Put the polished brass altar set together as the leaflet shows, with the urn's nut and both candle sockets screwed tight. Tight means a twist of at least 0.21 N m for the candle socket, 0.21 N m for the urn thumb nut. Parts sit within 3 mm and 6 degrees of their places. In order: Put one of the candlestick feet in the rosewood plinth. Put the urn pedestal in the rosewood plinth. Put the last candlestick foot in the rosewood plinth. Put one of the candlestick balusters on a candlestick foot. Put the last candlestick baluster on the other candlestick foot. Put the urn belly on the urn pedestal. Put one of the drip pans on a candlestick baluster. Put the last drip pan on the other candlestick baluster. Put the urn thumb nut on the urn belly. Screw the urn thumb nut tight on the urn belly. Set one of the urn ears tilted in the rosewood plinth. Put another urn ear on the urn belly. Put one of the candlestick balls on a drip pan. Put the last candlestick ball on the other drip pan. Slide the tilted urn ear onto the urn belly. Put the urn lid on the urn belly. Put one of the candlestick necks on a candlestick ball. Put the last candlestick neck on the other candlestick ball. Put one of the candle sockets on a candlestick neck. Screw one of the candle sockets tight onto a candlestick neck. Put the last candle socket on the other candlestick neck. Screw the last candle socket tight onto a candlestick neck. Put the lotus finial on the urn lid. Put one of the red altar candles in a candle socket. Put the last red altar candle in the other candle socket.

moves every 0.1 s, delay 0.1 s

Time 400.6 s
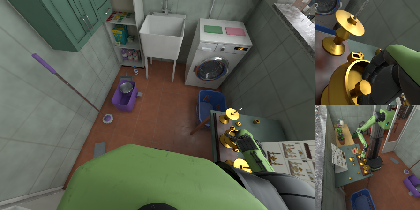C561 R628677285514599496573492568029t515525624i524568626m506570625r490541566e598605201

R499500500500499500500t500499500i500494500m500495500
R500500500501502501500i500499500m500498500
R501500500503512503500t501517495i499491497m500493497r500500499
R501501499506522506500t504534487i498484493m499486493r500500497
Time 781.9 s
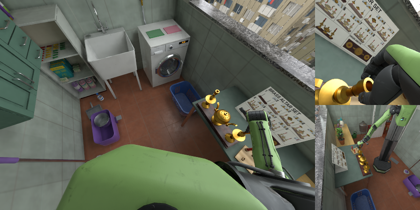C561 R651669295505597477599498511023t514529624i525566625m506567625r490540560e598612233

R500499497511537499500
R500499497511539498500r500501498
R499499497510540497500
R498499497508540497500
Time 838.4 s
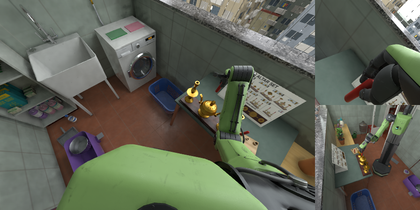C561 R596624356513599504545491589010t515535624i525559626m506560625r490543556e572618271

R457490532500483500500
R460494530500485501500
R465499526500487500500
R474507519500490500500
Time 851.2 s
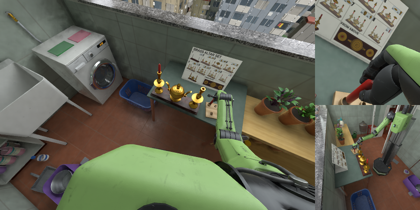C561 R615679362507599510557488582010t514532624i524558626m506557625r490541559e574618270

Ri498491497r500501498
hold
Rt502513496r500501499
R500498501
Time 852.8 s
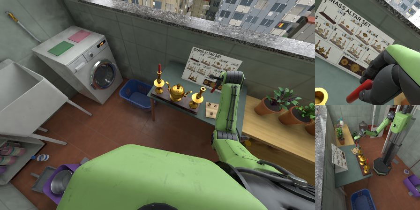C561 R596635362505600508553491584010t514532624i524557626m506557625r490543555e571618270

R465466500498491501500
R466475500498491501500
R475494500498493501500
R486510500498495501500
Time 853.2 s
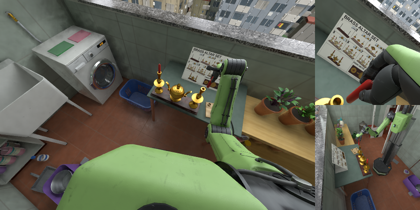C561 R583620361503600506542493590010t514532624i524557626m506557625r490543555e564617277

R494513500i498490496
hold
R499501500
hold
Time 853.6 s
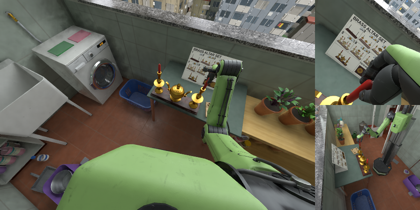C561 R579623361502600505538495592010t514532624i524557626m506557625r490543555e562618276

hold
hold
R500502500
R500505501501499499500
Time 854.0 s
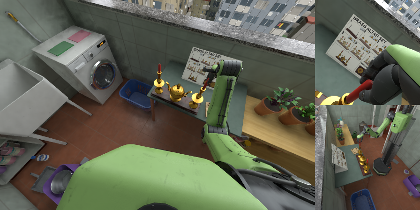C561 R579623361502600505538495592010t514532624i524557626m506557625r490543555e562618276

R500506501
R499505500
R499504500
R500505500
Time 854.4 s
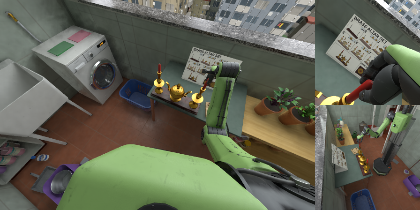C561 R579626361502600506537494593010t514532624i524557626m506557625r490543555e561619275

R500506500
R500506500
hold
hold
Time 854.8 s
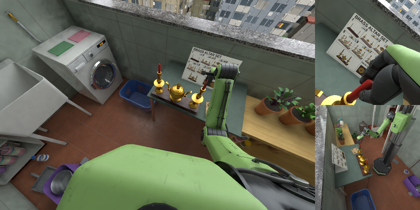C561 R579628361502600506537494593010t514532624i524557626m506557625r490543555e561620274

hold
R500503500500500500500
R500506500
R500508500t503514496i498490496m500496499
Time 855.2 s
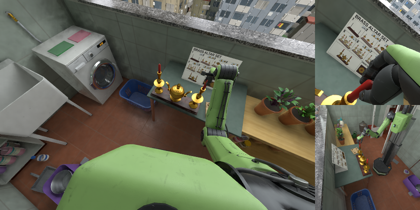C561 R579629361502600506537494593010t514532624i524557626m506557625r490543555e561620274

R499507500
hold
hold
R500500500
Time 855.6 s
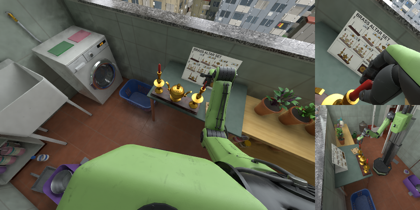C561 R579631361502600506537494593010t514532625i524557626m507557626r490543555e561620273

hold
Rt502510497i498492497m500497499
Rt501503499i499497499m500499499
Rt500499500i500501500m500501500
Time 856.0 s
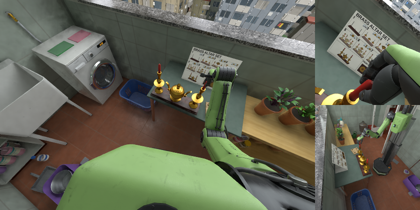C561 R579631361502600506537494593010t514532625i524557626m507557626r490543555e561621273

Rt500498500i500502500m500503500
Rt500497500i500504500m500504500
Rt500496500i500504500m500505500
Rt501491500i500512500m500511500r500498505
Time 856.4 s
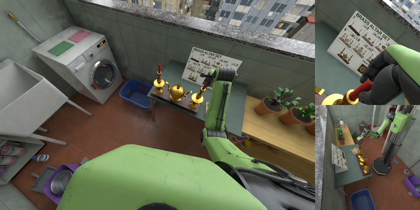C561 R579631361502600506537494593016t514529625i524560626m507560625r490543555e561621273

Rt501495500i500510500r500499505
Rr500499505
Ri500502500r500499506
hold
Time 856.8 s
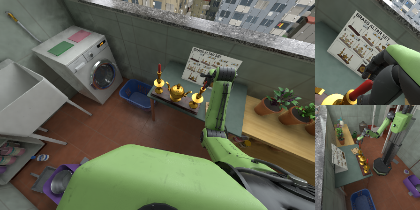C561 R579631361502600506537494593032t515523625i524571626m507570626r490541561e561620273

Rr500499504
R500499500r500500502
R500492500
R500483500
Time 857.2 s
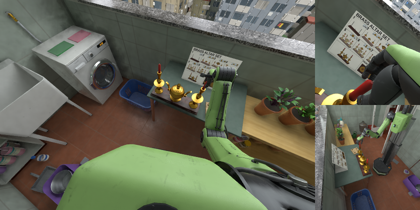C561 R579631361502600506537494593032t515523625i524570626m507570626r490540565e561620273

R500477500
R499474499
R494470496501500500500
R488469491503499501500
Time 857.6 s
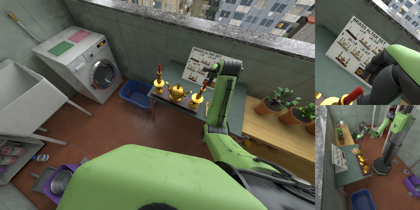C561 R579621361502600506538494592032t515523625i524570626m507570626r490540566e561618276

R478477482505497501500
R470489475507495501500
R469498473508494501500
R472501476507495501500
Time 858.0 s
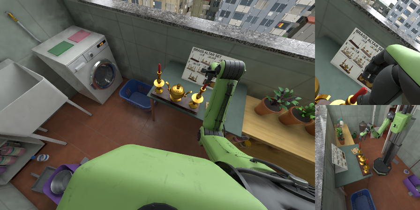C561 R569613354501599515533486593032t515523625i524570626m507570626r490540566e558620274

R478502481505496501500
R483502486504496501500
R490501493
hold
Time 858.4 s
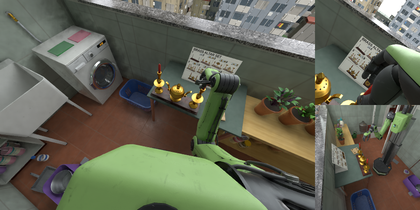C561 R560614346499597522527479594032t515523625i524570626m507570626r490540566e550626265

R499500500
hold
hold
hold
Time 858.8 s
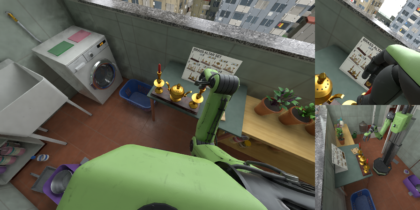C561 R560614346498597522527479594032t515523625i524570626m507570626r490540566e549626265

hold
hold
hold
hold
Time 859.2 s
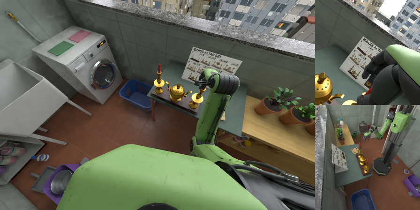C561 R560614346498598522527479594032t515523625i524570626m507570626r490540566e549626265

hold
hold
hold
hold
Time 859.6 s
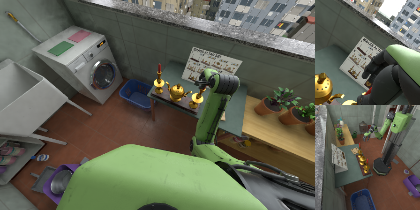C561 R560614346498598522527479594032t515523625i524570626m507570626r490540566e549626265

done
